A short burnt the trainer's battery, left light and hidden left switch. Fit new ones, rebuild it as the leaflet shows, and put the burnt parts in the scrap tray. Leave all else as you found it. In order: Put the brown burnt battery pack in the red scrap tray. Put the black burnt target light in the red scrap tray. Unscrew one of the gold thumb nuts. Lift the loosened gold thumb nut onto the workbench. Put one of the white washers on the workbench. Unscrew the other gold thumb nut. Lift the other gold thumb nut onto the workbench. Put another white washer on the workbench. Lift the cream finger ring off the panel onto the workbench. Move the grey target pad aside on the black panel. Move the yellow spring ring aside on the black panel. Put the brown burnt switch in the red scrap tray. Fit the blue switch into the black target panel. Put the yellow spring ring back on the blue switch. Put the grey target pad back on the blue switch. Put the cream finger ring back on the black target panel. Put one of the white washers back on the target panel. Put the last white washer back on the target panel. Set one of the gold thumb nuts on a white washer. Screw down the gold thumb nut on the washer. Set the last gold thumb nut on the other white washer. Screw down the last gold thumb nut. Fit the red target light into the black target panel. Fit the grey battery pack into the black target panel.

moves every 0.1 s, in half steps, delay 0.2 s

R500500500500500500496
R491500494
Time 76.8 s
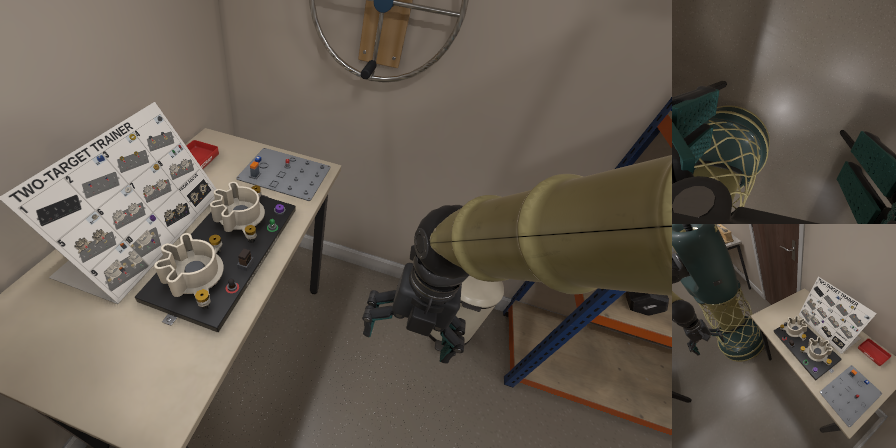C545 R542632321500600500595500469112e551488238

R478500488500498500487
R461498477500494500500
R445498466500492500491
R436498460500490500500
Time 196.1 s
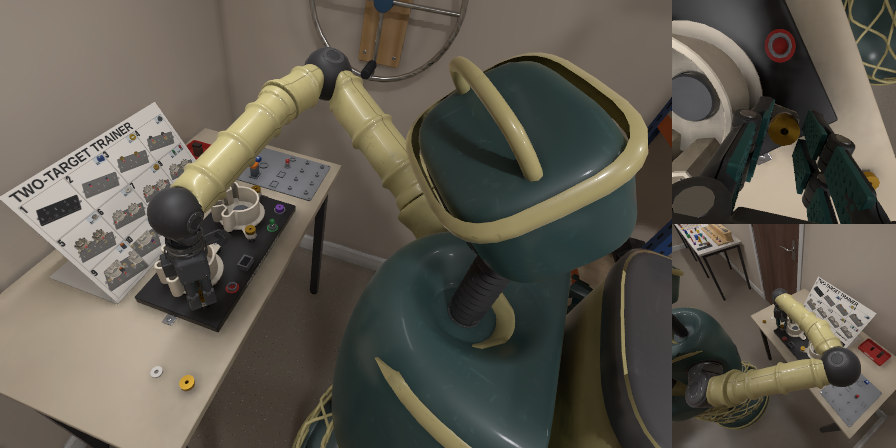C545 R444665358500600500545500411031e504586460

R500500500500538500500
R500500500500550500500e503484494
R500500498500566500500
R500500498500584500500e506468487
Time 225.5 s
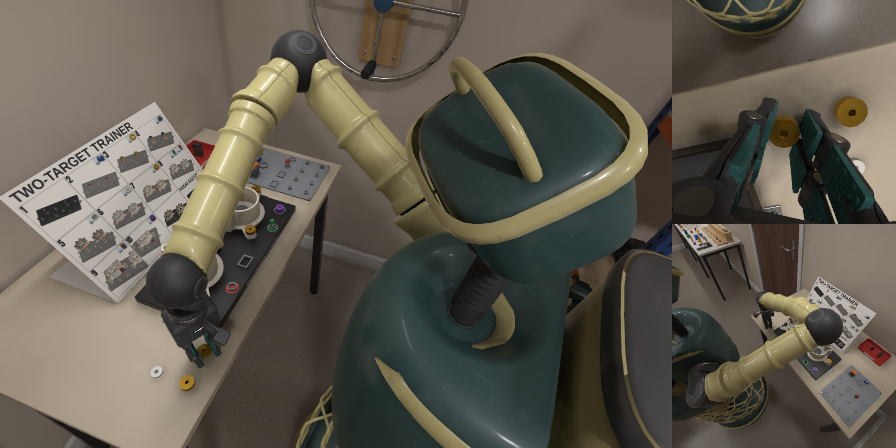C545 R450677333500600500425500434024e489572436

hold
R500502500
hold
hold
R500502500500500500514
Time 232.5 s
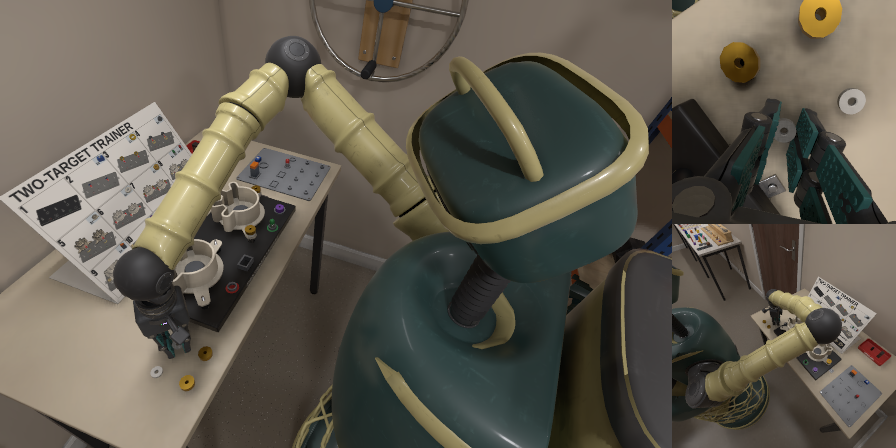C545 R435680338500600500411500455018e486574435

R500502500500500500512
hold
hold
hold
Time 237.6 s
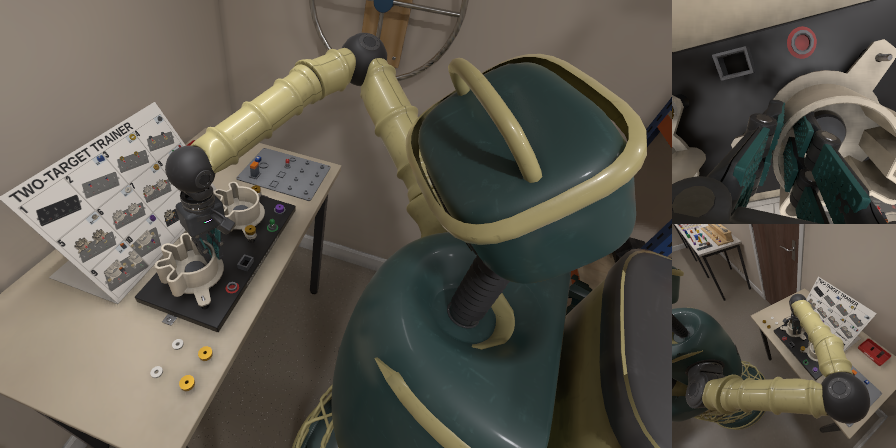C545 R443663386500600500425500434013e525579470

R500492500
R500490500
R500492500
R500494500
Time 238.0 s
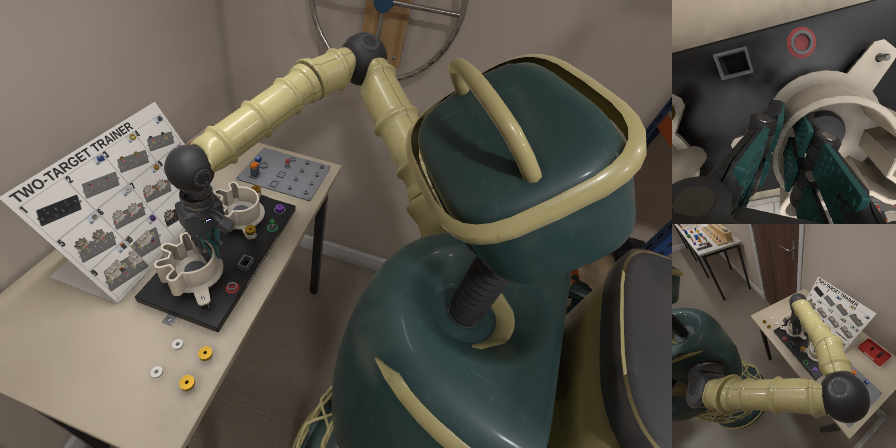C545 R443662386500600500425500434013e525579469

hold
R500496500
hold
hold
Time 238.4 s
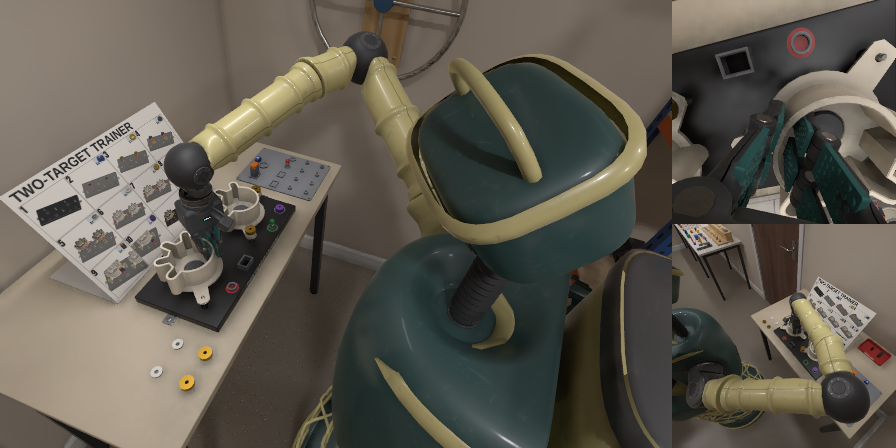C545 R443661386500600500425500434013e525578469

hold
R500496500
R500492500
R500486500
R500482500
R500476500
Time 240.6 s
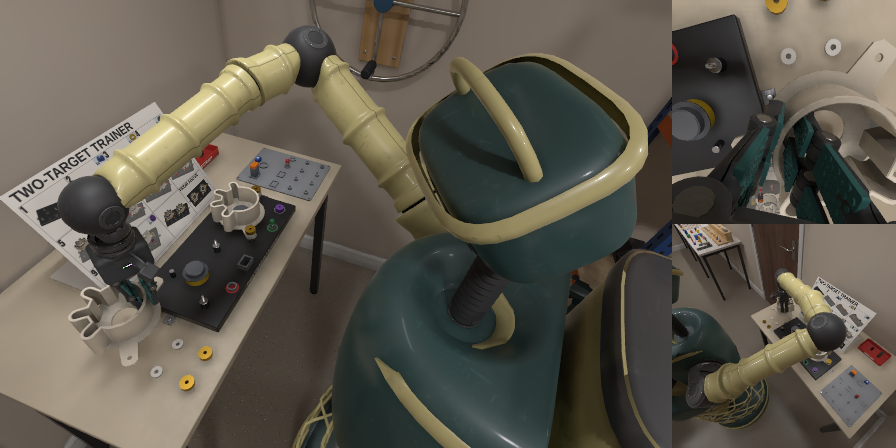C545 R419654345501600501425501434012e491570438

R446518470
R454522473
R463526481
R469530490
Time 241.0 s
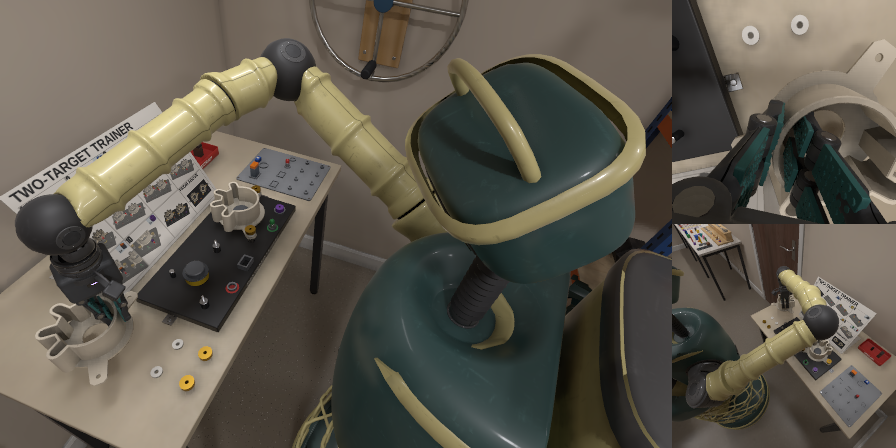C545 R408658340501600500425501434012e484574432

R475532493
R485524495e485520495
R492512497
R496504499
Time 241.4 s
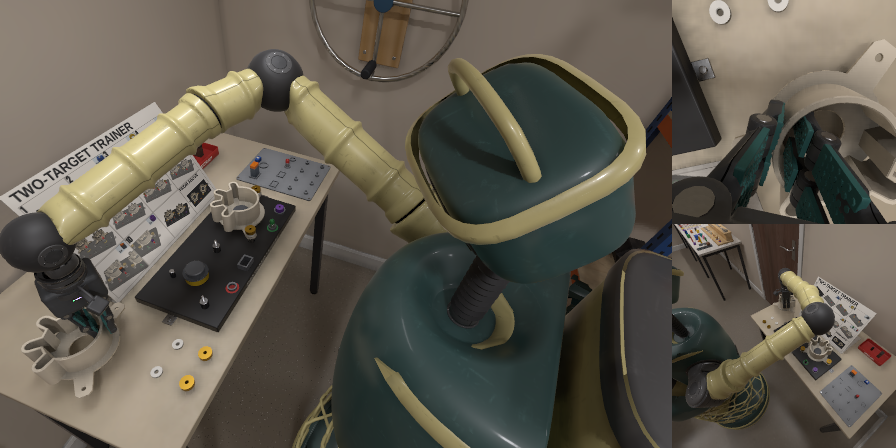C545 R402665337500600500425500434012e478578427

hold
hold
hold
R500502500
R500508500
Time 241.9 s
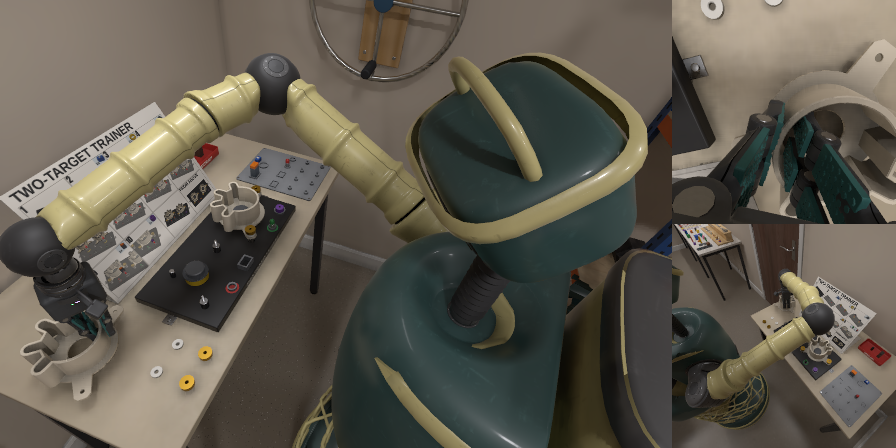C545 R401666337500600500425500434012e477580426

R500514500
R500518500
R500520500
R500518500
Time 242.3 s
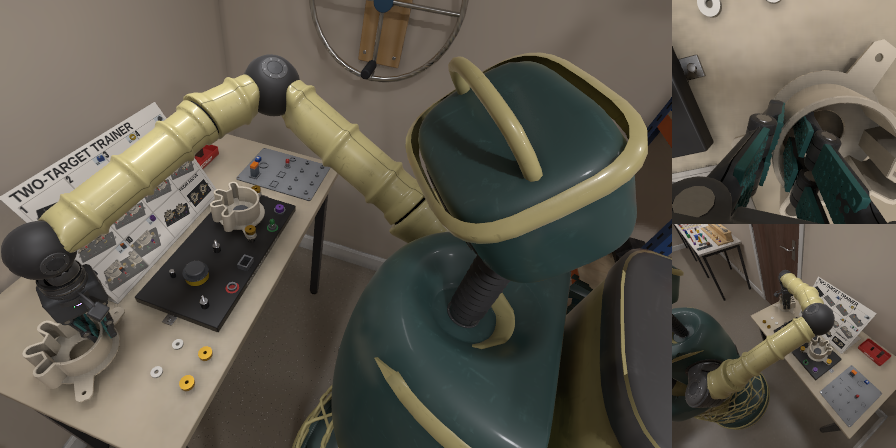C545 R401668337500600500425500434012e476581426

R500514500
R500510500
R500508498
R500506498
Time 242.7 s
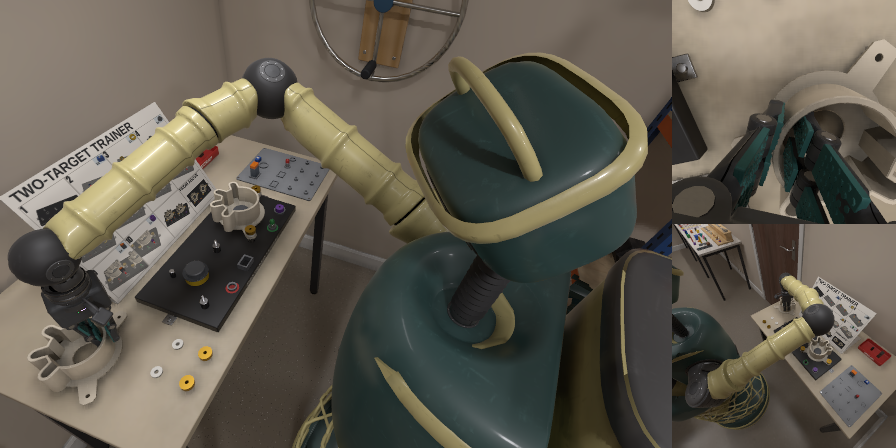C545 R401672337500600500425500434012e475582426

R502504500
R502502500
hold
R500500500
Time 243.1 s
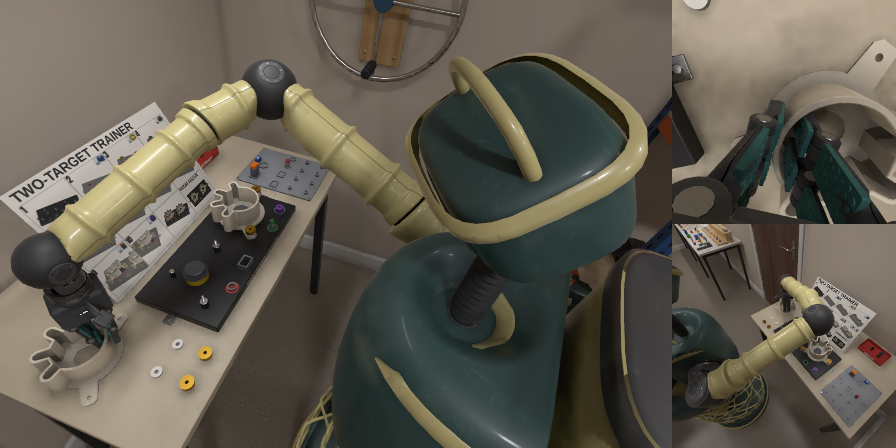C545 R401674337500600500425500434012e475583426

hold
hold
R500502500500500500516
Re497510504
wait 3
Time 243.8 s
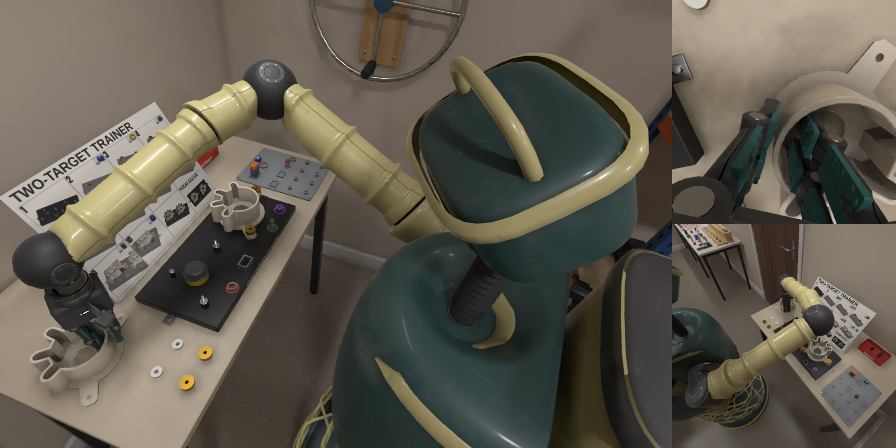C545 R401674337500600500425500434029e475583427

hold
hold
R500490500
R500480498
R500468500
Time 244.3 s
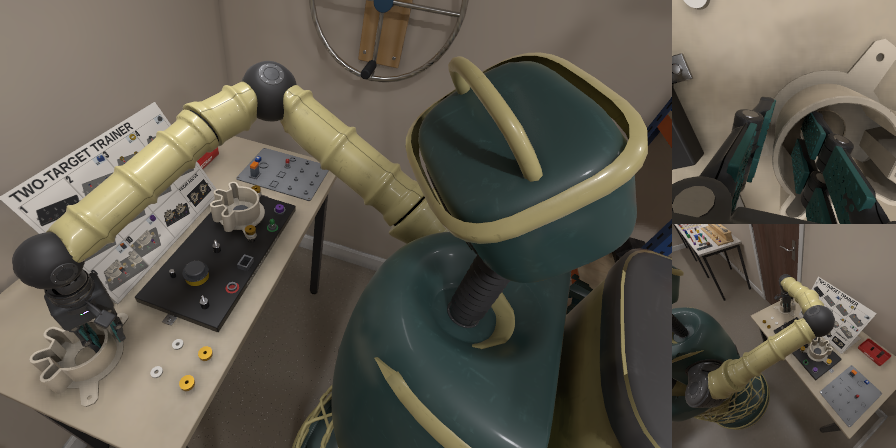C545 R401674337500600500425500434029e475584427

R502460502500500498503
R508456510500506498500
R517458519500512500507e525476519
R530464536500522500500e537476533
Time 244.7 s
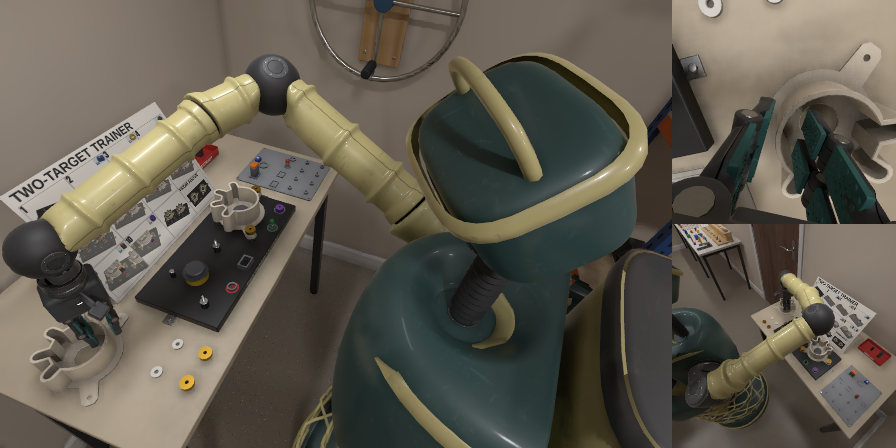C545 R402667338500600500425500434032e476580426

R538470547500532500504e546470539
R540480548500534500500e546472539
R539490546500534500503e542478536
R537496545500534498500
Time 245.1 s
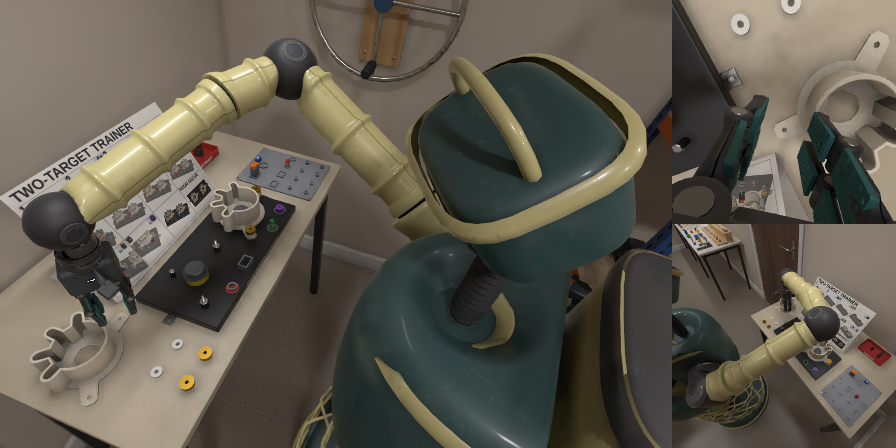C545 R408659346499600500413499450040e485574433

R539496546500536498504
R539496546500536500500
R537496545500534500503e545484532
R537496545500534498500e545488532
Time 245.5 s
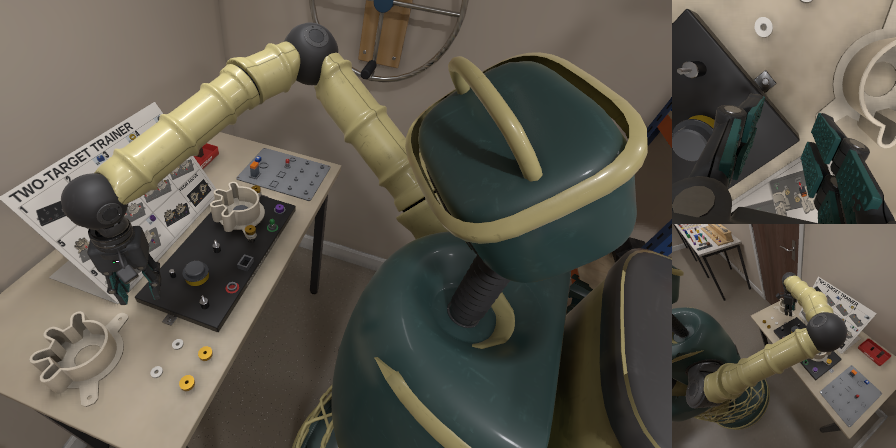C545 R417658356500600500403500475048e494569440

R539498546500534498504e546484528
R539496546500534498500e548482527
R539498546500534500500e548484527
R535506545500534500500e544488524
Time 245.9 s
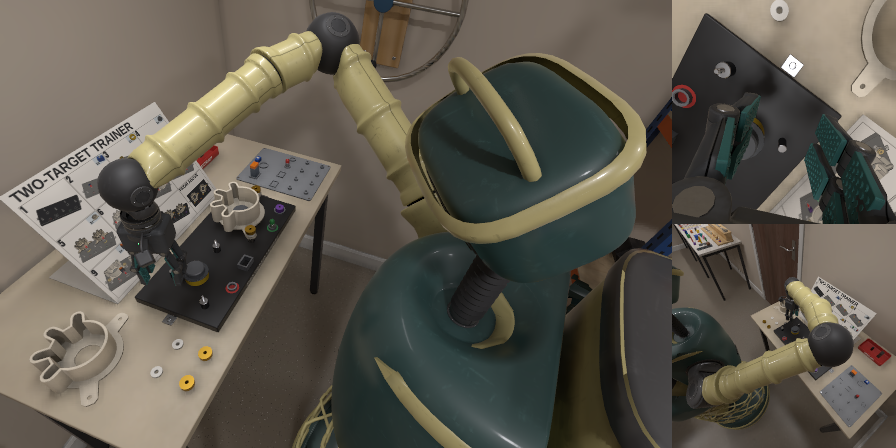C545 R426657366500600500400500502055e505565448

R531512544500534498500e539492523
R522512534500526498500e527498517
R515510521500514500500
R506504509502506500500
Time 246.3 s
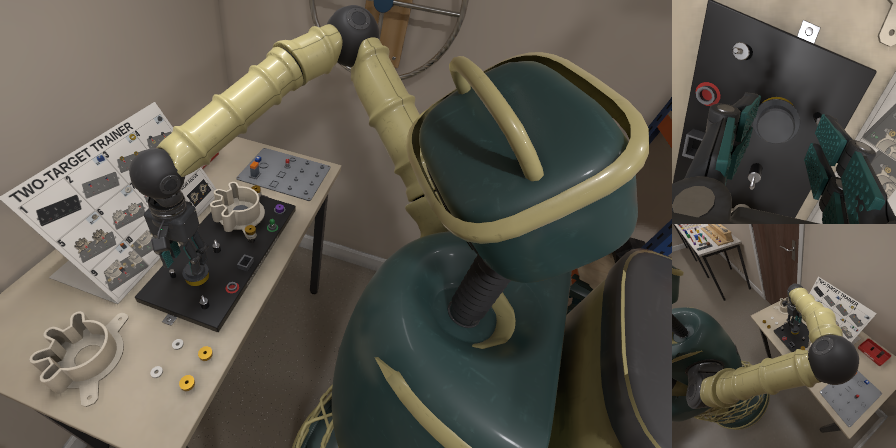C545 R433659376500600499404500527055e515562454

hold
hold
hold
R500506500
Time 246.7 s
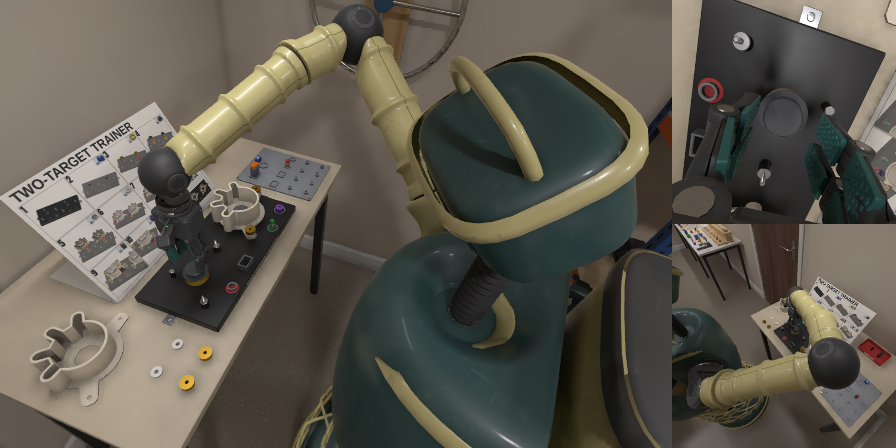C545 R434660378500600500405500531055e518562455

R500512500
R500520500
R502526498
R502528498
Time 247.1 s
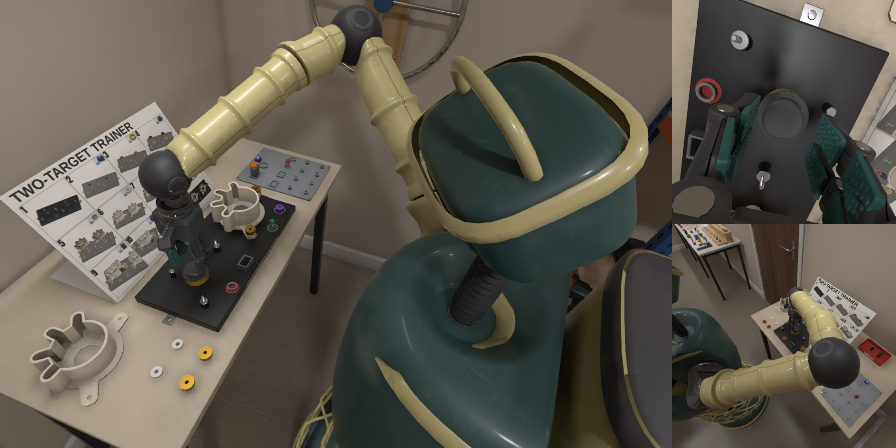C545 R434662378500600500405500531055e517562455

R502526500e491514504
R500518500
R500512500
hold
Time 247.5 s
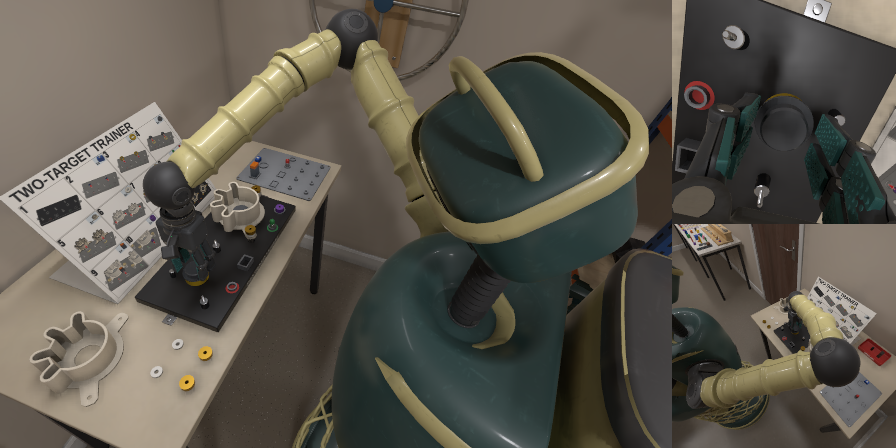C545 R435668378500600500405500531055e515564455

hold
hold
R500500500500500500460
R500500500500500500460
R500500500500500500460
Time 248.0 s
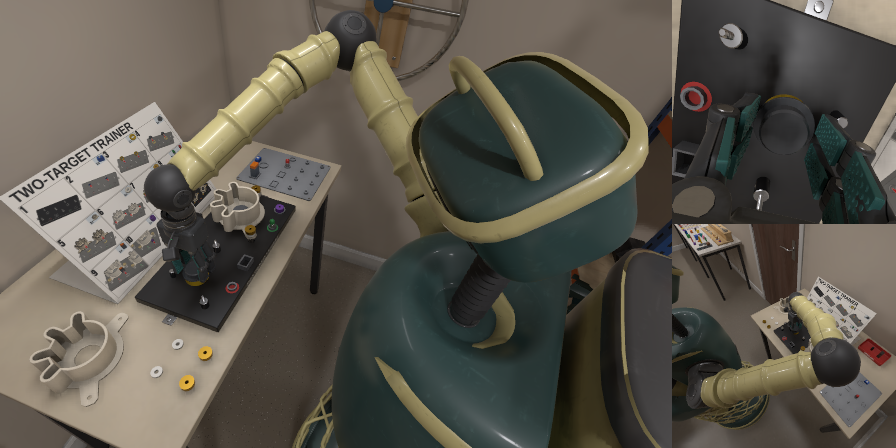C545 R435669378500600500405500531055e515565455

R500500500500500500460
R500500500500500500490
R500500500500500500490
R500500498500500500490
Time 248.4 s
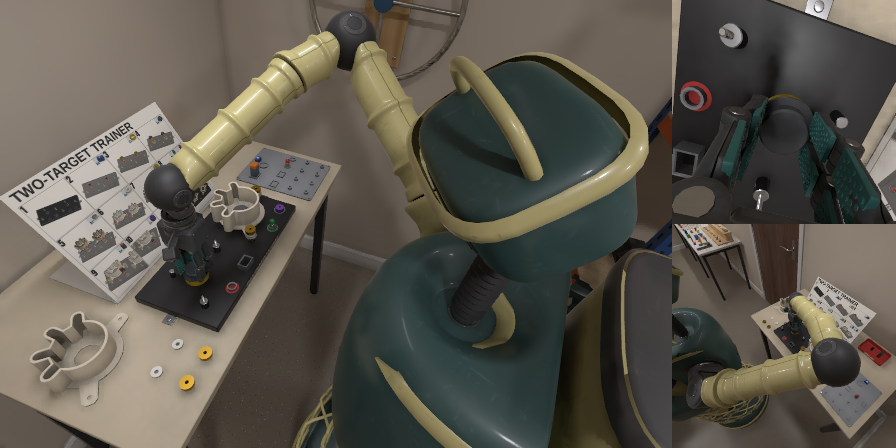C545 R435669378500600500405500531042e515565455

hold
hold
R500500500
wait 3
R500498500
R500496500
R498492500
R498490500
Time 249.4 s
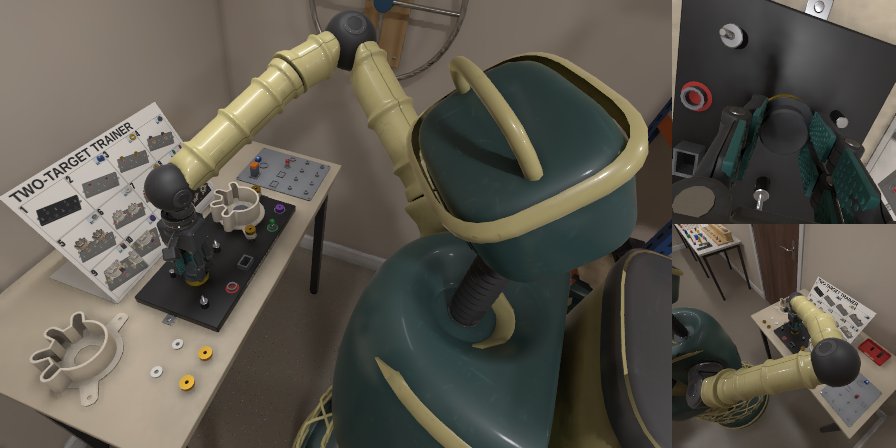C545 R435669378500600500405500531042e515565455

R500490498
R500490498
R500482500
R500474500
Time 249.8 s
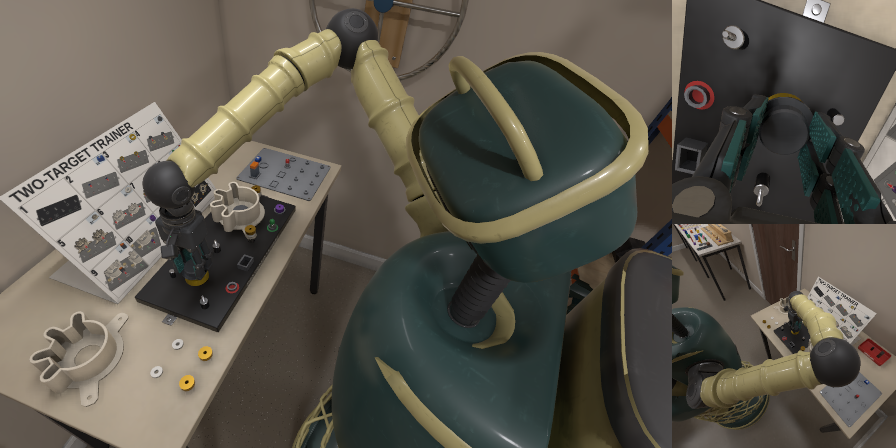C545 R434667378500600500405500531042e515564455

R502472500
R500474500e509496504
R500480500
R500488500
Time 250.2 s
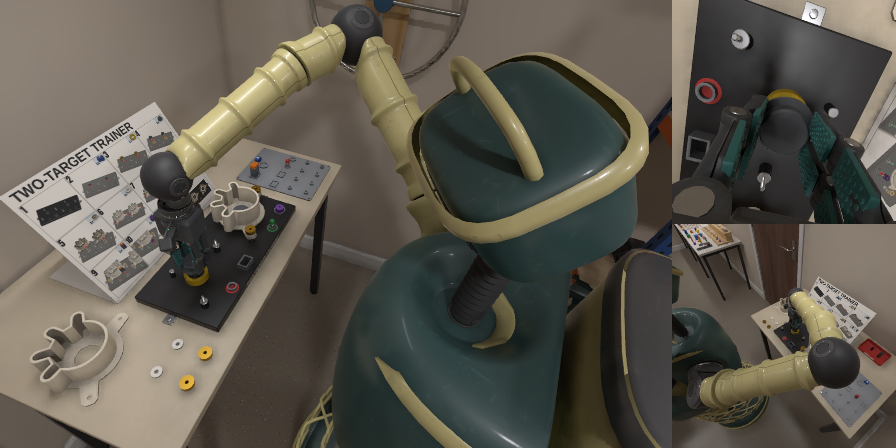C545 R435661378500600500405500531042e517562455

hold
R498498498
hold
hold
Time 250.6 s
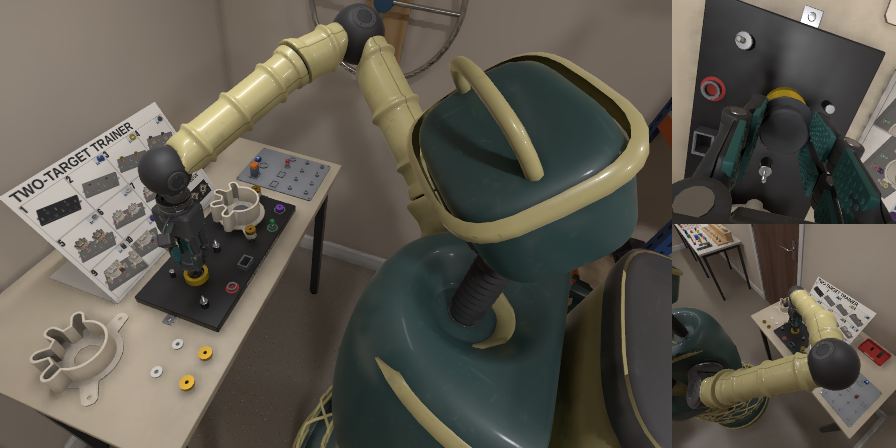C545 R435659378500600500405500531042e518561455

R496500511
R491500527
R486502542
R482506554
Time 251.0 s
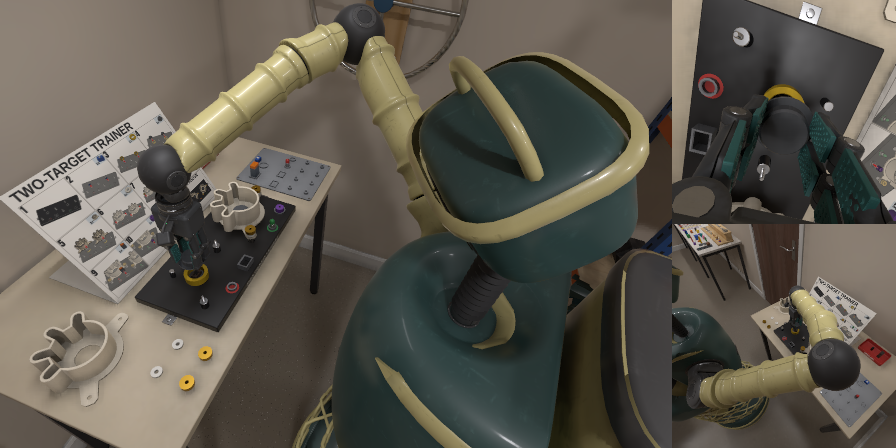C545 R434659380500600500405500531042e518562455

R479508559e514524525
R479512559
R485518552
R486522542
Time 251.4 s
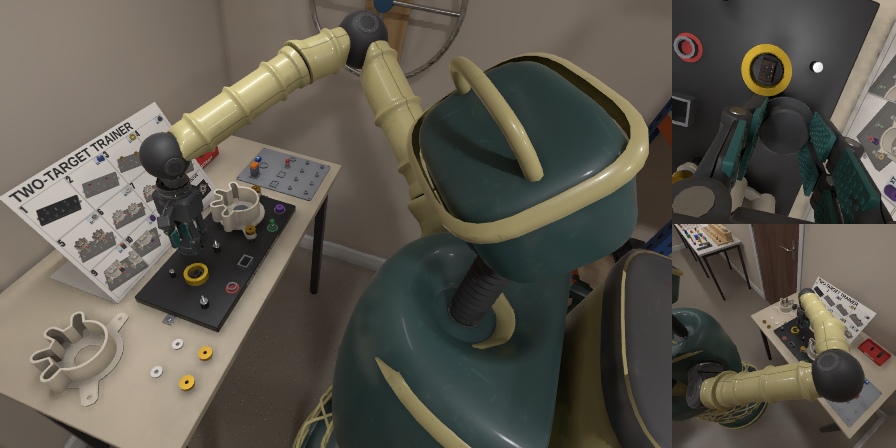C545 R429661394500600500405500531042e522567461

R491528529
R495532519
R498530510e494518509
R500524502
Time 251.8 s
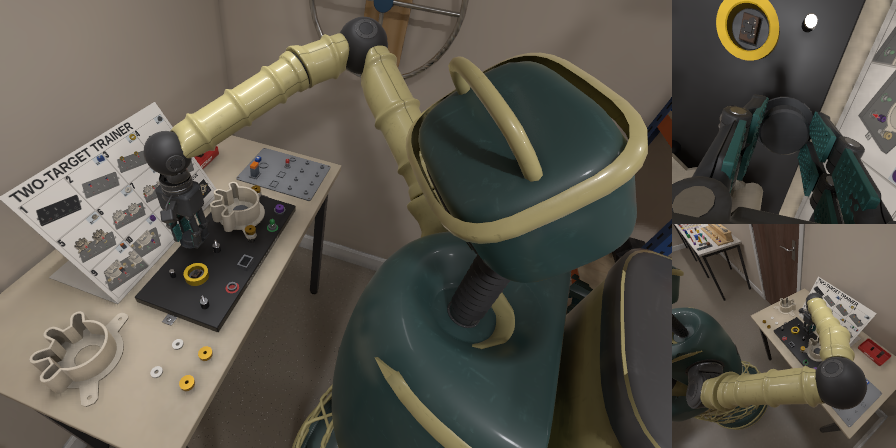C545 R427666401500600500405500531042e522569463

R500520500
R500516498
R500512498
R500510500
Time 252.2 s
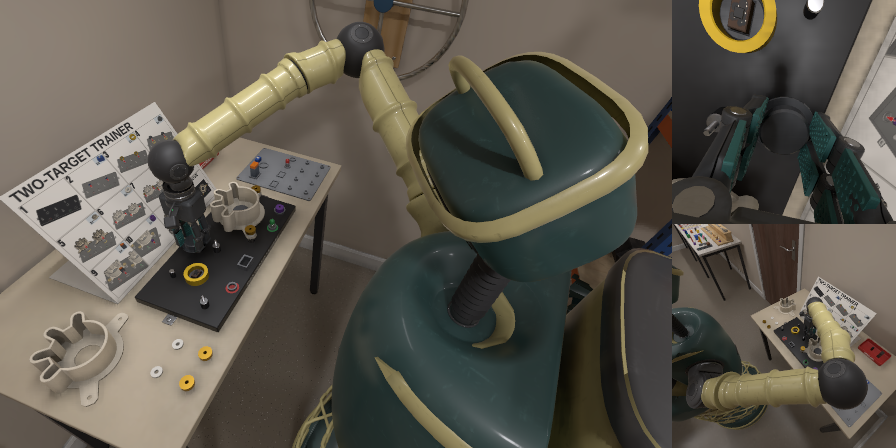C545 R427672401500600500405500531042e521573464

R500508500
hold
R500508500
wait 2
R500504500
R500502500500500500514
R500502500500500500512
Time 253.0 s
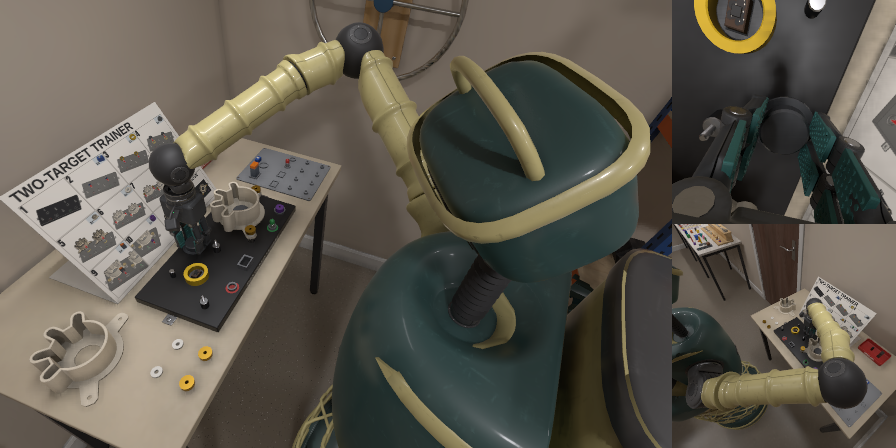C545 R427673401500600500405500531042e521573464

hold
hold
hold
hold
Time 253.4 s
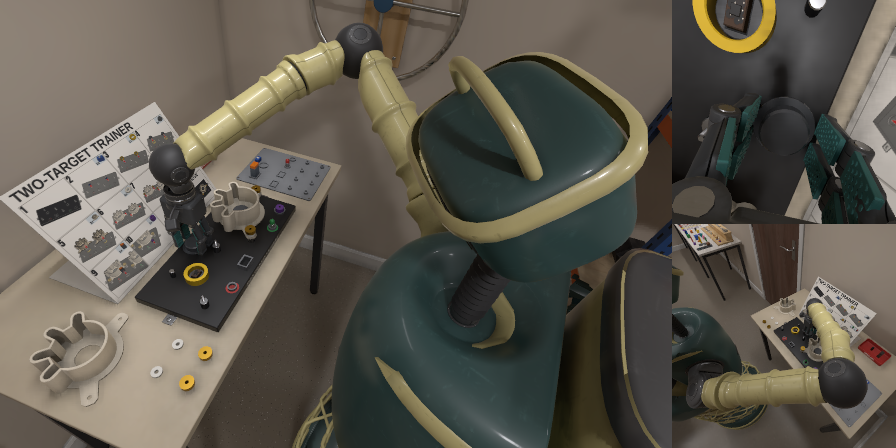C545 R427673402500600500405500531054e521573464

R500492498
R500482498
R500472500e508494499
R501466496500500500504e510492500
R506466479
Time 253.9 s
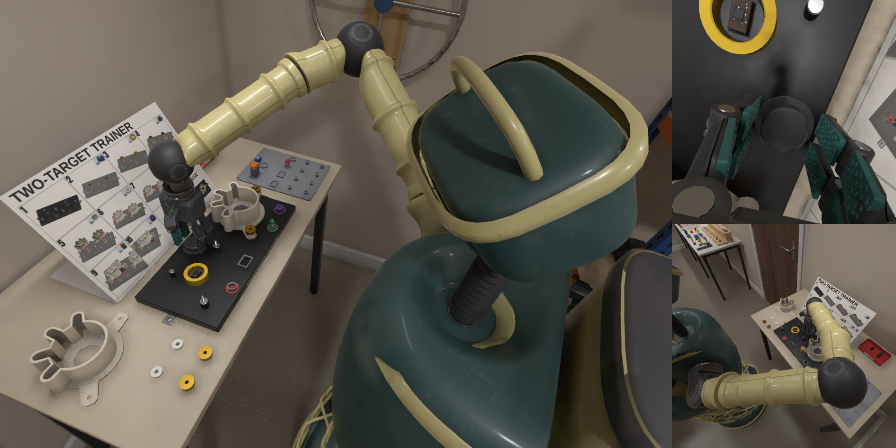C545 R427671401500600500405500531054e521572464

R513470460500500500508
R517482450
R518492446500500498511
R516498446e483490483
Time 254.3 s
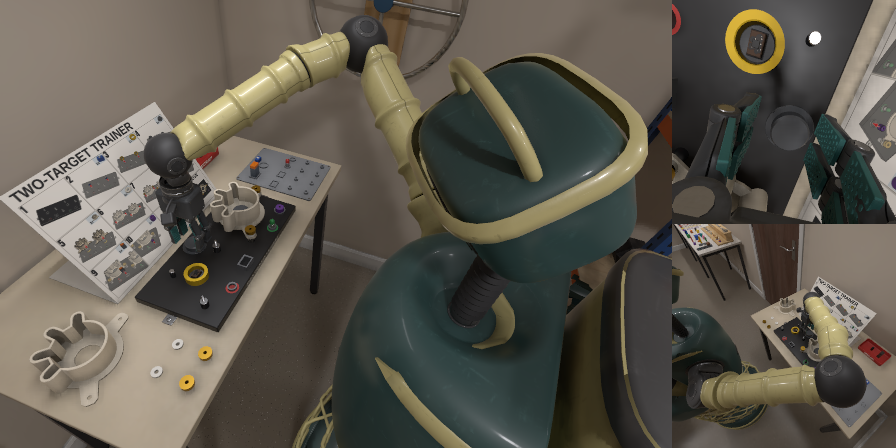C545 R429664395499600500405499531054e522568462

R516498446500500500512e484492485
R515504452
R513508460
R509510473
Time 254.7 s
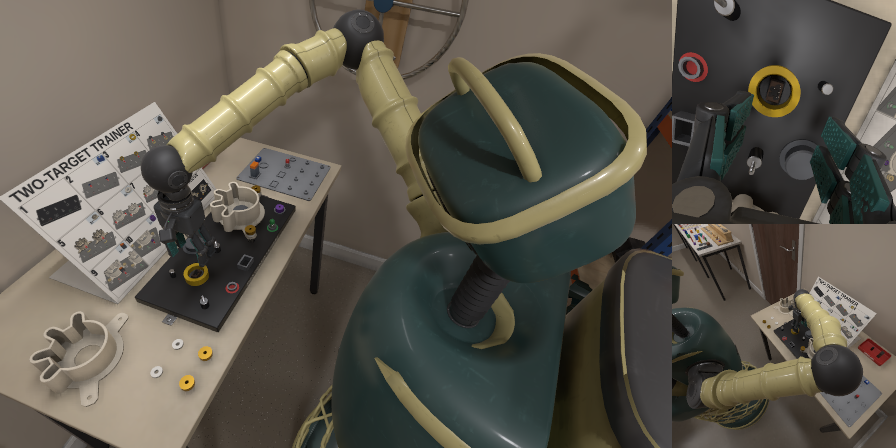C545 R433663384500600501405500531066e519565458

R505506485
hold
R500500498
hold
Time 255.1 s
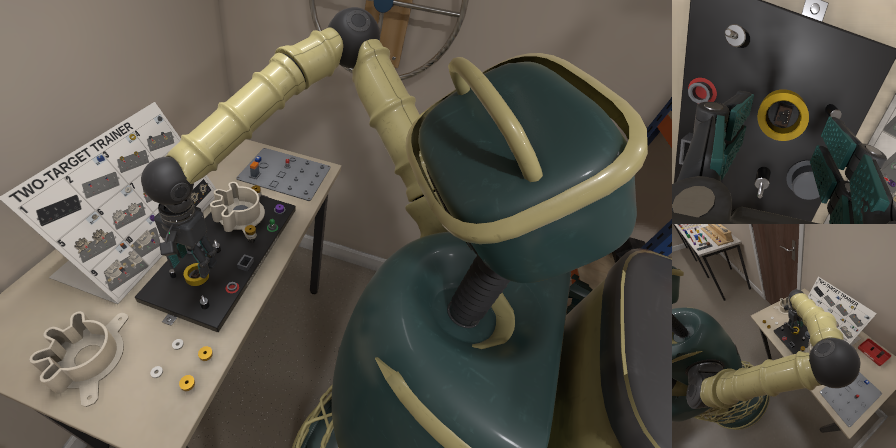C545 R434665379500600501405500531066e516564455

hold
R500506498
R500512498500500500497
R500520498
R500526500
R500528500e489518506
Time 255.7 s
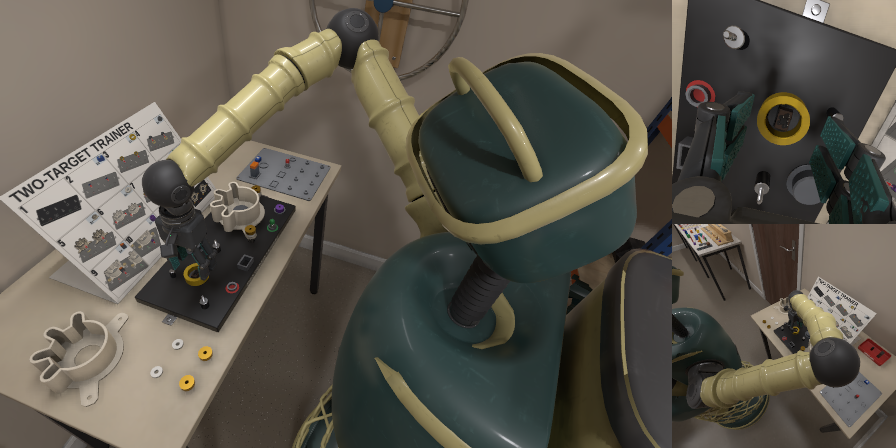C545 R434667378500600500405500531063e516564455

R500526498
R500520500
R498514500
hold
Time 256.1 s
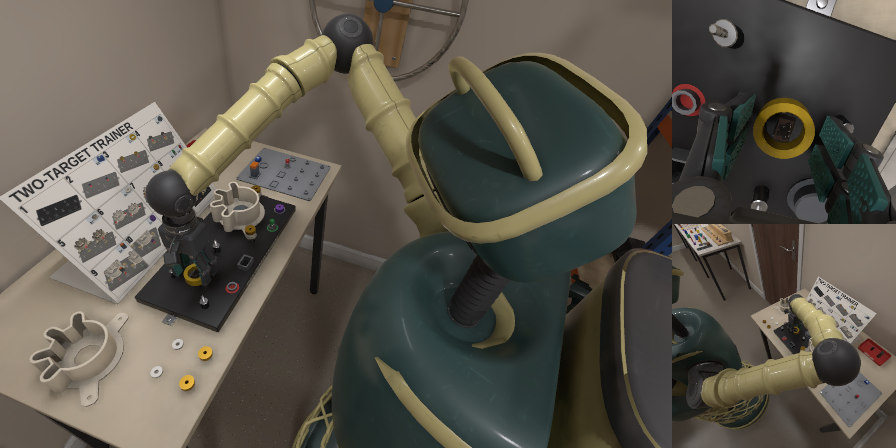C545 R434673378500600500405500531063e513567455

R500502500
hold
hold
R498500500500500500460
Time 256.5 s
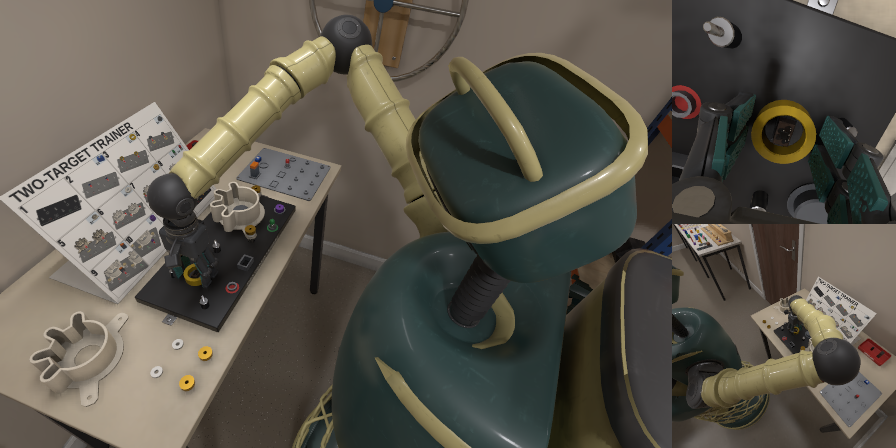C545 R434674378500600500405500531063e513567455

R498500500500500500460
R500500500500500500460
R502500498500500500490
R500500498500500500490
